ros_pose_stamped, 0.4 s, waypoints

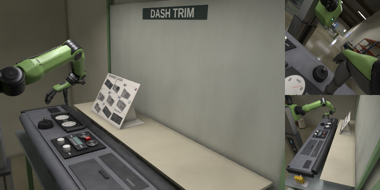R 420 -390 1027, 6 25 -97, -22 95 23, 96, tips 15 -12 123, 21 106 124, 4 106 125, -12 107 122. Base. Camera -1164 -195 1505, 87 -42 -27, -43 -90 1
pose: {position: {x: 0.4198, y: -0.3901, z: 1.0271}, orientation: {x: -0.107, y: 0.986, z: 0.122, w: 0.045}}
gripper: {position: 0.0960}
thumb: {thumb_x: 0.0152, thumb_y: -0.0125, thumb_z: 0.1228}
index: {index_x: 0.0209, index_y: 0.1062, index_z: 0.1239}
middle: {middle_x: 0.0037, middle_y: 0.1060, middle_z: 0.1250}
ring: {ring_x: -0.0122, ring_y: 0.1065, ring_z: 0.1218}
base: {forward: 0.0000, left: 0.0000, turn_left: 0.000}

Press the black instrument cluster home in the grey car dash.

finished: true
